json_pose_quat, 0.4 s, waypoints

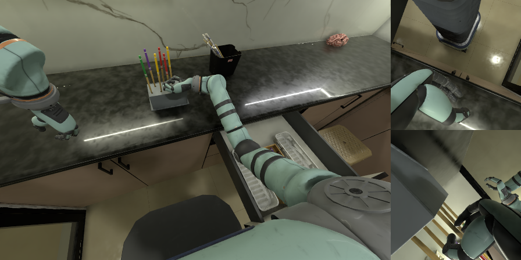R 646 -57 326, 84 54 0, -54 84 -3, 8, tips 14 25 90, 15 54 92, 5 36 62. L 430 269 378, 22 74 -63, 24 59 77, 21, tips 13 -23 104, 17 -56 106, 3 -56 105. Base. Camera 163 -22 682, 50 -19 -84, -28 -96 5
{"right": {"position": [0.646, -0.057, 0.326], "rotation": [0.680, -0.211, 0.676, 0.190], "gripper": 0.008, "thumb": [0.014, 0.025, 0.090], "index": [0.015, 0.054, 0.092], "middle": [0.005, 0.036, 0.062]}, "left": {"position": [0.430, 0.269, 0.378], "rotation": [0.048, 0.160, 0.889, 0.426], "gripper": 0.021, "thumb": [0.013, -0.023, 0.104], "index": [0.017, -0.056, 0.106], "middle": [0.003, -0.056, 0.105]}, "base": [0.000, 0.000, 0.000]}

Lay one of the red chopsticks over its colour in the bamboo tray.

{"right": {"gripper": 0.000, "thumb": [0.014, 0.030, 0.090], "index": [0.016, 0.046, 0.092], "middle": [0.005, 0.037, 0.062]}, "base": [0.000, 0.000, -0.001]}
